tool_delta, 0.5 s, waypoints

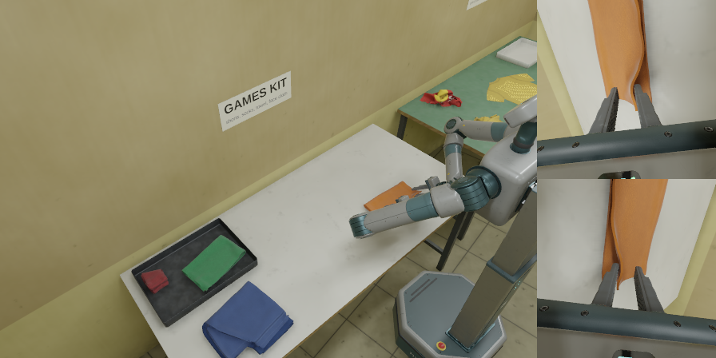R 695 1576 1474, -41 71 57, -41 -71 58, 30. L 522 1576 1352, -41 71 58, 40 71 -58, 30. Base. Camera 1625, -4 70 72, 100 6 0

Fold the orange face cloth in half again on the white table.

R500501466 L500499466500500500500 B500500500
